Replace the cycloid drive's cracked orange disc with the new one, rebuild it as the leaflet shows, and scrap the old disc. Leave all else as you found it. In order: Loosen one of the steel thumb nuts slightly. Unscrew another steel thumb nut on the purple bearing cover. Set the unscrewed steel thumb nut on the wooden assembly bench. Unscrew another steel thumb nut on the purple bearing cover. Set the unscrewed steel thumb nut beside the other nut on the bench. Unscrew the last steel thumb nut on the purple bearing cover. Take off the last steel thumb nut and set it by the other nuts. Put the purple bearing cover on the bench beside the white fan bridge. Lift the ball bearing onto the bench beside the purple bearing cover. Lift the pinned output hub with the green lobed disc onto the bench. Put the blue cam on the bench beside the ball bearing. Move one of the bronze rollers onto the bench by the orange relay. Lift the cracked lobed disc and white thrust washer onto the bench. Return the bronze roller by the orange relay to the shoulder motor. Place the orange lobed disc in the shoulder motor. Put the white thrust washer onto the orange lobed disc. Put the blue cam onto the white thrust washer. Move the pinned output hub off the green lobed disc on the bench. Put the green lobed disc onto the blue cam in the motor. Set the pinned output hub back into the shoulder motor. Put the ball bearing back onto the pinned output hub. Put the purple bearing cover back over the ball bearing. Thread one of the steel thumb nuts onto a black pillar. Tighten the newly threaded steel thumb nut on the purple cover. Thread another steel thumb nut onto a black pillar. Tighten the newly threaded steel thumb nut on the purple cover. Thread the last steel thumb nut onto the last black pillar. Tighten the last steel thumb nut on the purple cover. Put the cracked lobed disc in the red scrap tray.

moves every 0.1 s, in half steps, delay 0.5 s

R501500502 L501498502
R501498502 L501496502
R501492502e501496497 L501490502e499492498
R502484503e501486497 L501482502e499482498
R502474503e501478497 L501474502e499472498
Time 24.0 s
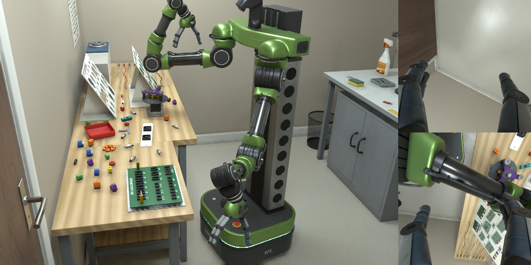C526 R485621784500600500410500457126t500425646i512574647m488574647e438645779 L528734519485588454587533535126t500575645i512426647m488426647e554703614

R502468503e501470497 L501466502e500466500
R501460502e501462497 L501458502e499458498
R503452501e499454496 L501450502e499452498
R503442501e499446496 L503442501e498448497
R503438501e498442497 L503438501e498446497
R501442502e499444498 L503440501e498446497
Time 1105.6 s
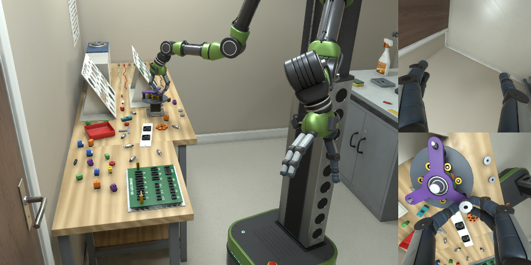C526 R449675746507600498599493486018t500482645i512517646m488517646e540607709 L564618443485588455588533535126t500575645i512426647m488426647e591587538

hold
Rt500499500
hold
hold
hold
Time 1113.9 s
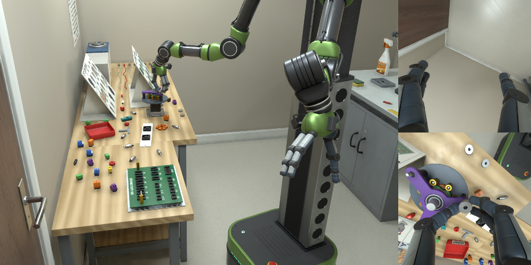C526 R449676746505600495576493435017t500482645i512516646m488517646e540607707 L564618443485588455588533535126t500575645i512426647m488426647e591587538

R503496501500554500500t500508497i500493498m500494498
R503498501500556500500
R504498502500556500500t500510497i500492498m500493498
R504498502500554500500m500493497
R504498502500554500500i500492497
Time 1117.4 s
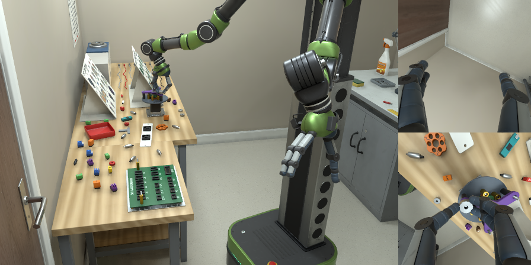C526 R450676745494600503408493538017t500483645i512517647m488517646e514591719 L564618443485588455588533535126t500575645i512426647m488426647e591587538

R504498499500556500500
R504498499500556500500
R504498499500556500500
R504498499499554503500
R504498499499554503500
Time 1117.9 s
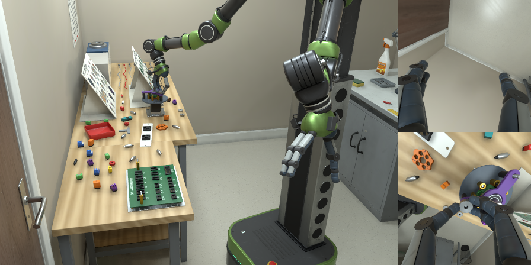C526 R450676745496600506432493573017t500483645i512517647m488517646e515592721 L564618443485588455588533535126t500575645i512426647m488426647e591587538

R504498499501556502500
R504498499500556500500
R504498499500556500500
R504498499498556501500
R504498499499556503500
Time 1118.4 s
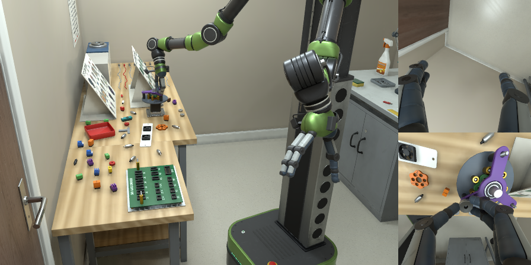C526 R450676745499600507468493595017t500483645i512517647m488517646e519594721 L564618443485588454588533535126t500575645i512426647m488426647e591587538

R504498499501556502500
R504498499501554502500
R503498498501554502500
R503498498501556502500
R503498498500556500500
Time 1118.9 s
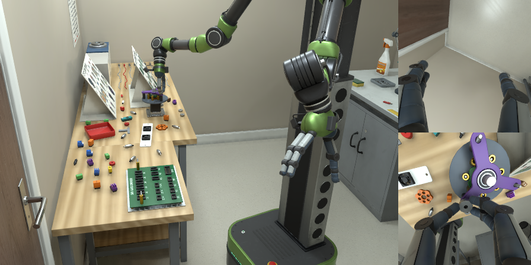C526 R450676745502600507506493600017t500483645i512517647m488517646e524598720 L564618443485588454588533535126t500575645i512426647m488426647e591587538

R503498498500556500500
R503498501501554502500
R504498499501554502500
R504498499501556502500
R504498499501556502500
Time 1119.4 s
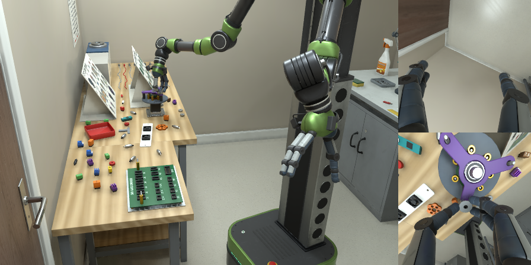C526 R449676745505600506551493586017t500483645i512516647m488516646e530601717 L564618443485588454588533535126t500575645i512426647m488426647e591587538

R503498501501556502500
R503498501501554502500
R502498499501554502500
R503496501501556502500
R503496501501556502500
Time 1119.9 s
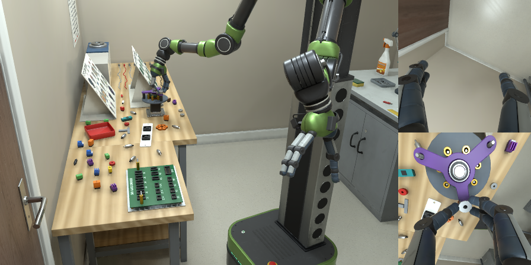C526 R449676746507600503582493557017t500482645i512516647m488516646e535604714 L564618443485588454588533535126t500575645i512426647m488426647e591587538

R503498501501552502500
R502498499503548501500
R502498499503538501500
R502498499500528500500
hold
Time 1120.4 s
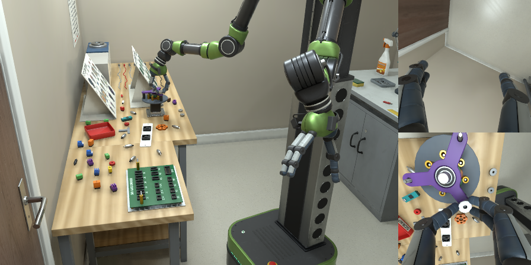C526 R449675746507600500598493518017t500482645i512515647m488515646e539606711 L564618443485588454588533535126t500575645i512426647m488426647e591587538

hold
hold
R502498499503500501500
hold
hold
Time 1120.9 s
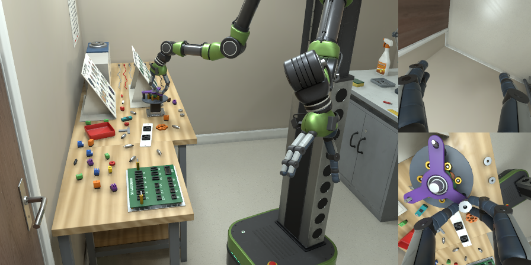C526 R449676746507600498599493487017t500482645i512515647m488515646e541607709 L564618443485588455588533535126t500575645i512426647m488426647e591587538

Rt500507498i500494498m500495499
Rt500502499i500498499m500498499
Rt500499500i500501500m500501500
Rt500498500i500502500m500502500
Rt500497500i500503500m500503500
Rt500496500i500504500m500504500
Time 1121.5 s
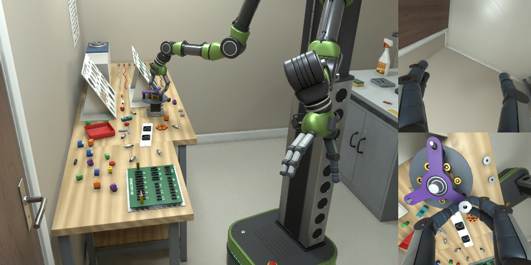C526 R449676746507600498599493485017t500481645i512516647m488516646e541607709 L564618443485588455588533535126t500575645i512426647m488426647e591587538

Rt500494500i500508500m500507500
Rt500496500
Ri500504500
hold
hold
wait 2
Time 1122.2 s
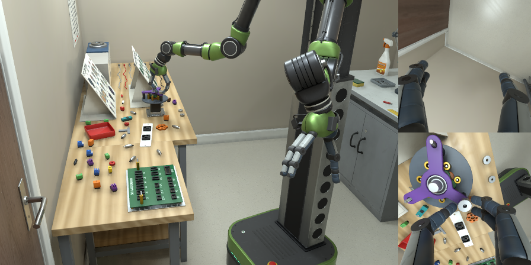C526 R449675745507600499599493486028t500476645i512521647m488520646e541607708 L564618443485588455588533535126t500575645i512426647m488426647e591587538

hold
Rm500501501
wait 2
R501498502500492500500
R499498503500482500500
R501498502498468501500
R501500502500456500500
R502500499500438500500
R502500499500426500500
R502498499498414501500
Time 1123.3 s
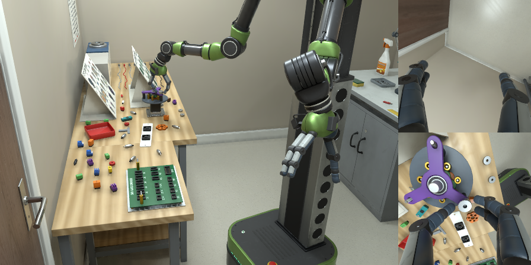C526 R449675746507600499599493487034t500474645i512525647m488525647e541607709 L564618443485588455588533535126t500575645i512426647m488426647e591587538

R503498498497410499500
R503498501498406501500
R504500502500406500500
R503500501500404500500
R504498499499406498500
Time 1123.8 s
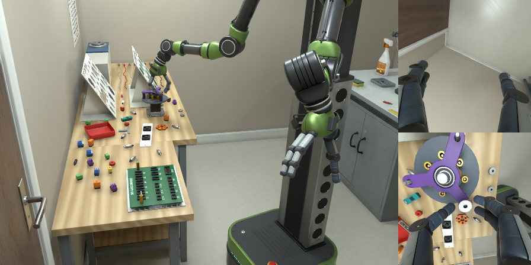C526 R449675745507600502597493524034t500474645i512525647m488525647e539606711 L564618443485588455588533535126t500575645i512426647m488426647e591587538

R504498499499406498500
R503498501499406498500
R503498501500406500500
R503498501499406498500
R506498501499406498500
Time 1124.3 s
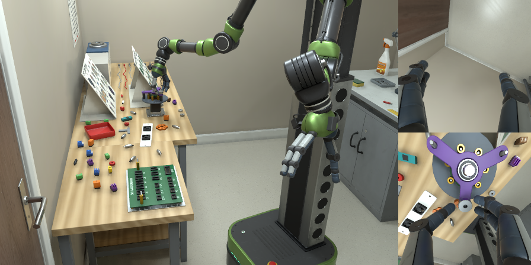C526 R450676745504600506556492582034t500474645i512525647m488525647e532602716 L564618443485588455588533535126t500575645i512426647m488426647e591587538

R504498502499406498500
R504498502500406500500
R504496502500406500500
R505496504500406500500
R503496505499404498500
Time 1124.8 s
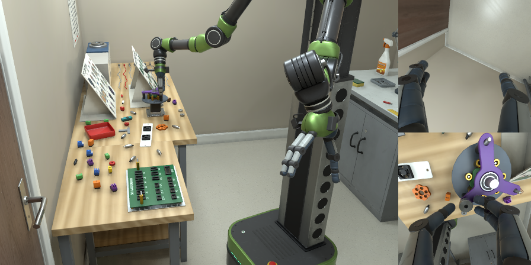C526 R450676745499600508487492599034t500474645i512525647m488525647e522596720 L564618443485588455588533535126t500575645i512426647m488426647e591587538

R502498503499404498500
R502498503500406500500
R501498502500406500500
R504498502502406499500
R501498502502406499500
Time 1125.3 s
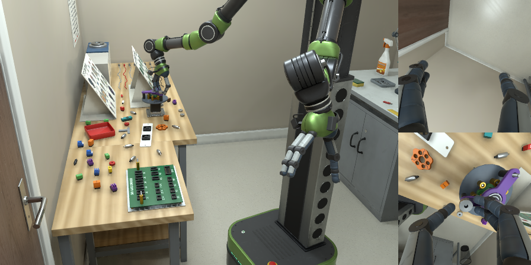C526 R450675746494600505424492564034t500474645i512525647m488525647e515592720 L564618443485588455588533535126t500575645i512426647m488426647e591587538

R501500502500406500500
R499500503500406500500
R502500503500404500500
R501498502501404502500
R501498502501406502500
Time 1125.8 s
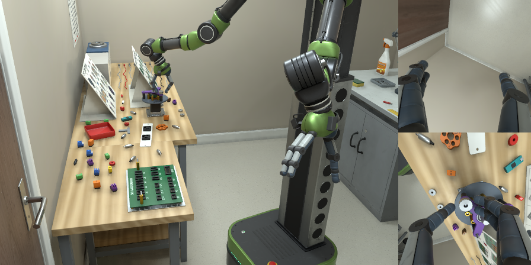C526 R450675746493600500400493496034t500474645i512525647m488525647e514592717 L564618443485588455588533535126t500575645i512426647m488426647e591587538

R501500502501406502500
R498500501501406502500
R498500501500406500500
R498498501500406500500
R500500500501406502500
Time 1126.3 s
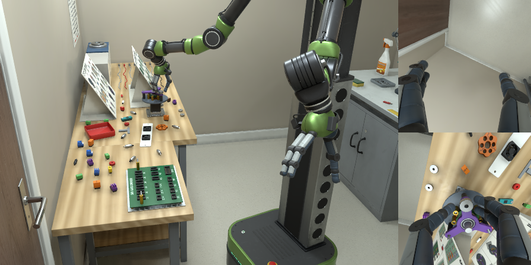C526 R450675747495600495429493430034t500474645i512525647m488525647e521597712 L564618443485588455588533535126t500575645i512426647m488426647e591587538

R502500499501406502500
R502500499501410502500
R500498500501414502500
R501498502501426502500
R501498502501438502500
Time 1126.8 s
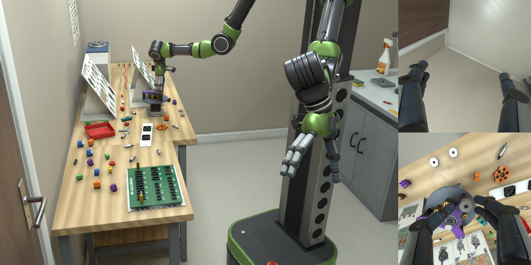C526 R449675747500600492495492400034t500474645i512525647m488525647e530603708 L564618443485588455588533535126t500575645i512426647m488426647e591587538

R501500502498454501500
R501500502498468501500
hold
hold
R503498501500498500500
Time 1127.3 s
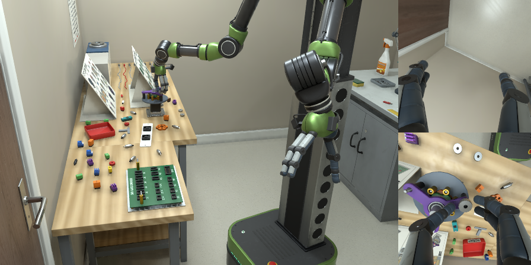C526 R449675746504600494559493420034t500474645i512525647m488525647e538606707 L564618443485588455588533535126t500575645i512426647m488426647e591587538

hold
hold
R501500502t500504500i500495500m500495500
Rt500505500m500494500
Rt500505500i500494500m500494500
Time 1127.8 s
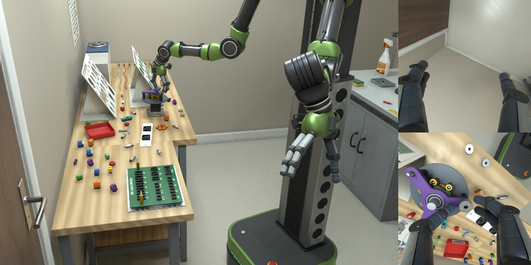C526 R449675746505600495576493435034t500474645i512525647m488525647e540607707 L564618443485588455588533535126t500575645i512426647m488426647e591587538

Rt500505500i500494500m500494500
Rt500505500i500494500m500494500
Rt500505500i500494500m500494500
Rt500501500i500498499m500498499
Rt500504498i500496498m500495498
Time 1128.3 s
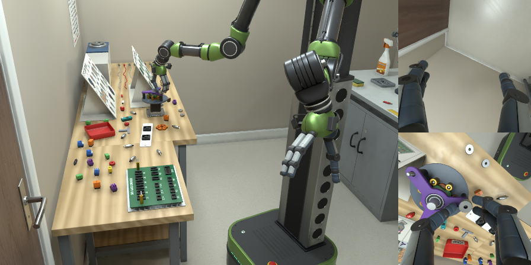C526 R449675746505600495576493436026t500478645i512521647m488521647e540607707 L564618443485588455588533535126t500575645i512426647m488426647e591587538

Rt500508497i500493497m500492497
Rt500511496i500491497m500490497
hold
Ri500491497m500490496
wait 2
R501498502500506500500
R501498502500516500500
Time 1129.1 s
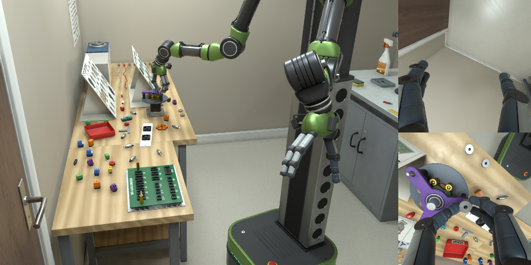C526 R449675746505600495576493436017t500482645i512516647m488516647e540607707 L564618443485588455588533535126t500575645i512426647m488426647e591587538

R503500501500528500500
R503500501500538500500
R504500502500546500500
R504500502500552500500
R504498502500554500500
R504498502500556500500
R504498502500556500500
R504498502500556500500
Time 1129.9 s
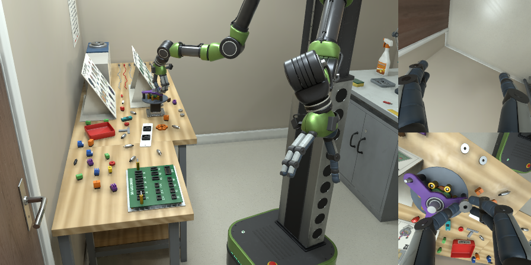C526 R449675746504600494566493425017t500482645i512516647m488516647e539607707 L564618443485588455588533535126t500575645i512426647m488426647e591587538

R504498502500554500500
R504500502500554500500
R504498502499554498500
R504498502499554498500
R504500502501554497500
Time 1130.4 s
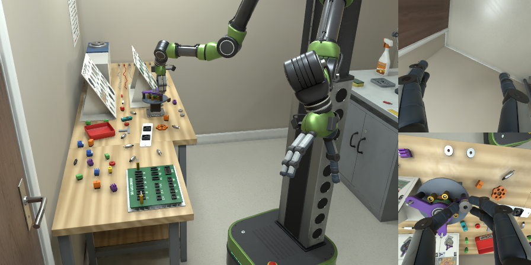C526 R450675746501600493530493405017t500482645i512515647m488516647e536605707 L564618443485588455588533535126t500575645i512426647m488426647e591587538

R504500502502554499500
R504500502500554500500
R504498502500556500500
R504498502499556498500
R504498502499556498500
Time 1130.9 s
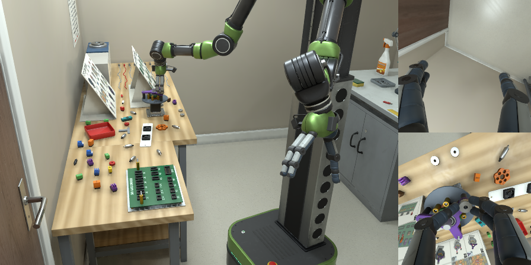C526 R450675746498600493488493401017t500482645i512516647m488516647e530603708 L564618443485588455588533535126t500575645i512426647m488426647e591587538

R506498501500554500500
R506498501500554500500
R506498501500554500500
R506498501497554499500
R506498501498554501500
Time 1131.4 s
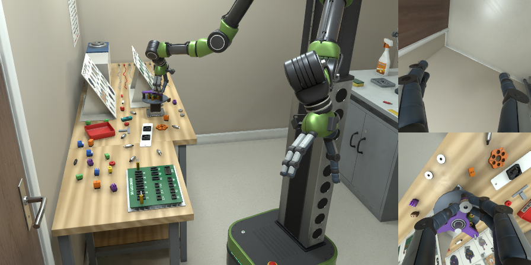C526 R450675746496600495448493415017t500483645i512516647m488517647e524600710 L564618443485588455588533535126t500575645i512426647m488426647e591587538

R506498501498556501500
R506498501500556500500
R506498501499556498500
R504498499499554498500
R503498501498554501500
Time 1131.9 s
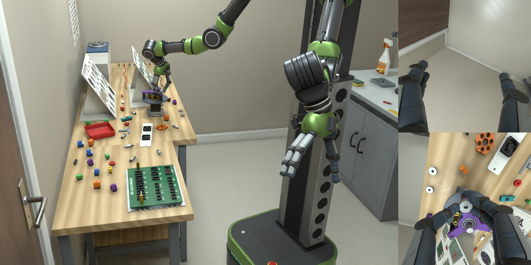C526 R450675746494600497417493444016t500483645i512516647m488517647e519596712 L564618443485588455588533535126t500575645i512426647m488426647e591587538

R503498501498554501500
R504498502498556501500
R504498502498556501500
R503498501498556501500
R506498501498556501500
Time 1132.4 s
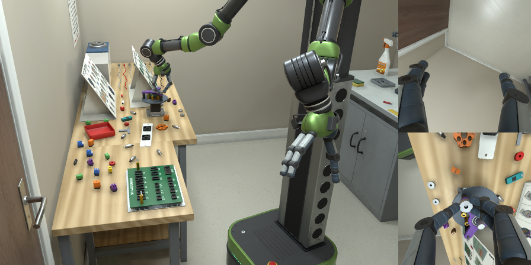C526 R450675746493600500402494483016t500483645i512516647m488517647e515593715 L564618443485588455588533535126t500575645i512426647m488426647e591587538

R506498501498556501500
R506498501500554500500
R504500499500554500500
R504500499498556501500
R504500499498556501500
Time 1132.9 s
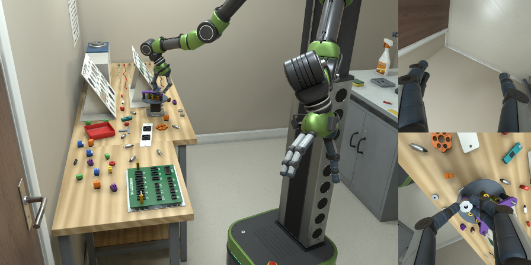C526 R450675746493600503404493526016t500483645i512516647m488517647e513591718 L564618443485588455588533535126t500575645i512426647m488426647e591587538

R504498499498556501500
R504498499498556501500
R504498499498556501500
R504498499498556501500
R504498499500556500500
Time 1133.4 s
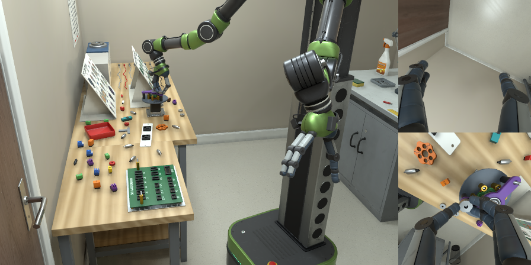C526 R450675745495600505423493563016t500483645i512517647m488517647e515591720 L564618443485588455588533535126t500575645i512426647m488426647e591587538

R504498499501556502500
R503498501501556502500
R503498501499556503500
R503498501498556501500
R503500501498556501500
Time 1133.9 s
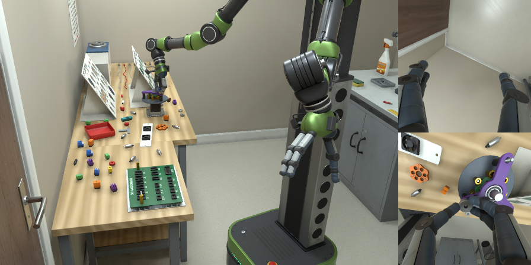C526 R450675745498600507456493590016t500483645i512517647m488517647e518594721 L564618443485588455588533535126t500575645i512426647m488426647e591587538

R503500501499556503500
R503498501501554502500
R504498499501554502500
R503498501500556500500i500490496m500492497
R503500501499556503500
